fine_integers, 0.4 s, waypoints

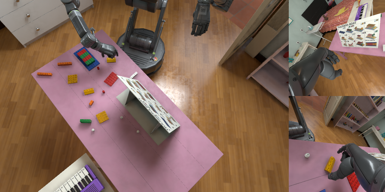R 490 -49 61, 0 0 -100, -41 91 0, 56, tips 15 -2 125, 15 95 126, 6 44 74, -10 40 66, -21 39 60. L 391 429 408, 0 -1 -100, -97 -25 0, 26, tips 15 -26 124, 21 -67 126, 4 -67 125, -12 -68 122, -28 -70 109. Base. Camera 1140 393 1223, -35 -10 -93, -33 94 3
49010,-4876,6123,-6648,30694,21,5596,1514,-175,12451,1482,9487,12558,625,4355,7422,-1004,4021,6568,-2128,3887,5999,39066,42929,40779,24787,-19214,38,2587,1507,-2627,12437,2095,-6700,12561,412,-6729,12493,-1242,-6833,12160,-2761,-7018,10913,0,0,0

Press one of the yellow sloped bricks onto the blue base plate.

49270,-4829,4211,-6503,30713,27,5643,1532,-246,12441,1479,9518,12563,627,4370,7386,-1013,4018,6526,-2173,3969,5933,39073,42912,40779,24797,-19224,43,2590,1514,-2637,12436,2096,-6790,12565,413,-6683,12541,-1246,-6900,12167,-2753,-7003,10911,43,13,1
